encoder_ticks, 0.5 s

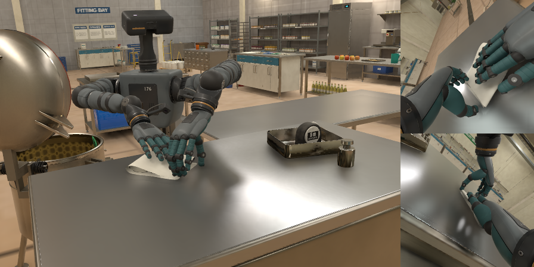R joints 94 -10 -93 64 -120 39 -138, 520 255 1148, 23 26 -94, 63 70 35, 26, tips 55 104 74, 26 144 97, 4 145 110, -18 145 98, -40 123 86. L joints -58 131 49 56 128 -52 -33, 592 365 1185, 8 12 -99, -90 43 -2, 69, tips 15 -4 124, 21 -89 126, 4 -89 125, -13 -89 122, -28 -90 108. Torso joints 845. Camera 1368 670 1509, -91 -32 -28, -32 95 -4
3114,1938,992,2774,682,2492,482,26,55,104,74,26,144,97,4,145,110,-18,145,98,-40,123,86,1388,3542,2610,2685,3502,1459,1673,69,15,-4,124,21,-89,126,4,-89,125,-13,-89,122,-28,-90,108,845

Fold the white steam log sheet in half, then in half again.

3131,2126,1004,3093,516,2602,699,29,56,104,74,26,144,97,4,152,103,-17,145,98,-40,123,86,1389,3540,2610,2684,3504,1458,1671,68,15,-5,125,20,-89,126,4,-89,125,-13,-89,122,-28,-90,108,842
